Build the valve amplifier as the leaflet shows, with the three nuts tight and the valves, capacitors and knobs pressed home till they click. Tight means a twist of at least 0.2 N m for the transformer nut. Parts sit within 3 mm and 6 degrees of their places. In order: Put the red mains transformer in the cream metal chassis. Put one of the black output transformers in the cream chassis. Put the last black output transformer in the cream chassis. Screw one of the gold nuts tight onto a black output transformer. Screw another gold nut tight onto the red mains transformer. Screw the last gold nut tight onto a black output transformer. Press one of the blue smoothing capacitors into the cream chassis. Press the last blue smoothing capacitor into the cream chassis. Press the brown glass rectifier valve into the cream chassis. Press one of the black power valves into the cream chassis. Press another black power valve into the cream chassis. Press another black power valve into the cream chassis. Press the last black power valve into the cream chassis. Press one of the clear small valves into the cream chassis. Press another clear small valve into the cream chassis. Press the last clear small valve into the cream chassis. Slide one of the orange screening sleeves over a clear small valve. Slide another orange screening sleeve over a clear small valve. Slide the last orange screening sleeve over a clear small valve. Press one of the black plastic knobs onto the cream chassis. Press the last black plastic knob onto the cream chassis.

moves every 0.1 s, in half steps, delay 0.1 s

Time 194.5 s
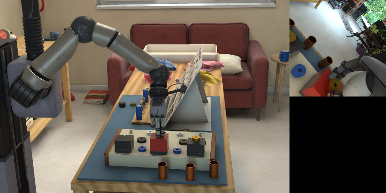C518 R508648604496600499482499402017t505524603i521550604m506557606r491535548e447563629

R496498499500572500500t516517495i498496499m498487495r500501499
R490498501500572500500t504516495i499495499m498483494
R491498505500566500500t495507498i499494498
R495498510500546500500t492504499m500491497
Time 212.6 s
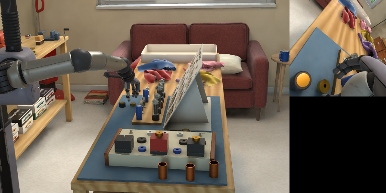C518 R482666752503600499545500589042t513512604i520567605m505567605r492534555e435599669

R501532502
R501520502
R500514500
hold
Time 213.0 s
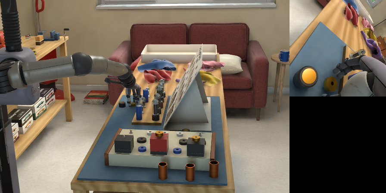C518 R483672752503600499545500589042t513512604i520567605m505567605r492534555e436603670

hold
R498500501
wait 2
Rt500508500i500492500m500491500
Rt500512500i500488500m500488500
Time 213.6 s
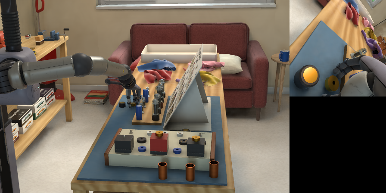C518 R483673752503600499545500589042t513512604i520567605m505567605r492534555e436604670

Rt500509500i500491500m500492500
Ri500498500m500498499
Rt501511498i499496499m500495498r500500498
Rt502518495i499492498m499492497
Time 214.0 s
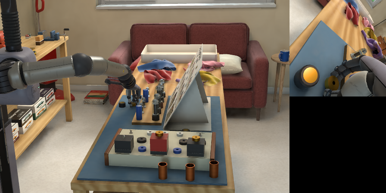C518 R483673752503600499545500589023t513521604i520557605m505557605r492534555e436604670

R498494501m499492497r500500498
R498486501t501517494i499490497m500490496r500500498
R498470501m500489496r500500498e501494491
R500454500r500500498e499482490
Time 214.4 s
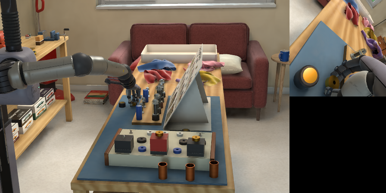C518 R483673752503600499545500589019t513525604i520556605m505556605r492534553e436604670

R501452502r500500498e497480492
R501466502500498500500
Rt501518494i499492498m500491497r500500498
hold
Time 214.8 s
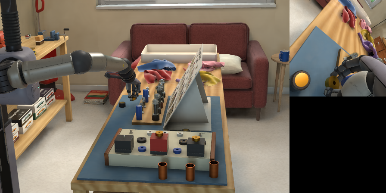C518 R483666752503600499545500589019t513524604i520555605m505555605r492534550e436601669

hold
Rr500501498
R496480495
R497448486500498500500
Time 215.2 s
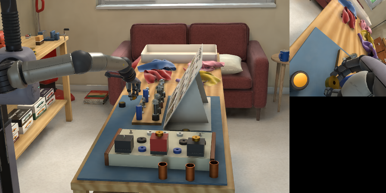C518 R483665752503600499545500590019t513524604i520555605m505556605r492534548e436601669

R496418468500494500500
R494404445500492500500
R492406420500492500500
R494414401500492500500e485462398
